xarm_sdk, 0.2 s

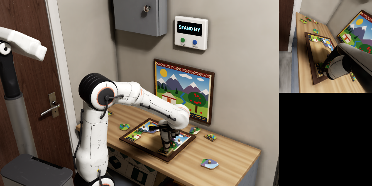R 524 -76 56, 4 3 -100, 80 60 5, 0, tips 21 51 177, 23 79 179, 9 63 91, -15 60 82, -31 58 74. Base. Camera -583 -567 952, 78 44 -45, 47 -88 -5
arm.set_servo_cartesian([523.7, -76.3, 55.6, 177.3, -0.1, 126.9])
arm.set_gripper_position(0)
arm.move_thumb(21.4, 51.0, 176.9)
arm.move_index(22.7, 79.2, 178.9)
arm.move_middle(9.2, 63.2, 91.4)
arm.move_ring(-14.5, 60.0, 81.8)
arm.move_little(-30.8, 58.4, 74.0)
base.move(0.0, 0.0, 0.0)

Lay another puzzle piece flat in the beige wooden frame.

arm.set_servo_cartesian([524.3, -76.4, 54.0, 177.3, -0.1, 123.4])
arm.move_thumb(22.3, 59.9, 175.0)
arm.move_index(24.6, 71.1, 176.6)
arm.move_middle(9.1, 62.5, 92.0)
arm.move_ring(-14.7, 60.4, 81.6)
arm.move_little(-30.2, 58.4, 73.9)
